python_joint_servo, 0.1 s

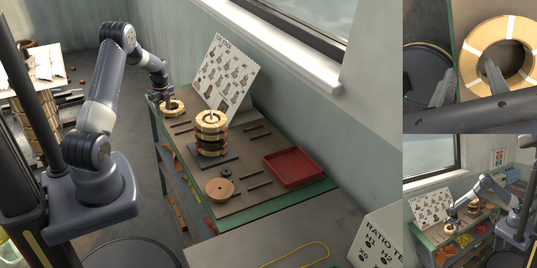R joints -50 56 71 1 53 -55, 402 417 45, 0 1 -100, 96 26 0, 42. Torso joints 531. Base. Camera 119 -799 881, 28 73 -62, 92 -39 -4
arm.servo_j([-0.880, 0.977, 1.235, 0.009, 0.924, -0.962])
arm.gripper.move(0.042)
torso.move(0.531)
base.move(0.000, 0.000, 0.000)

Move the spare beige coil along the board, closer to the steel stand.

arm.servo_j([-0.881, 0.981, 1.237, 0.009, 0.915, -0.961])
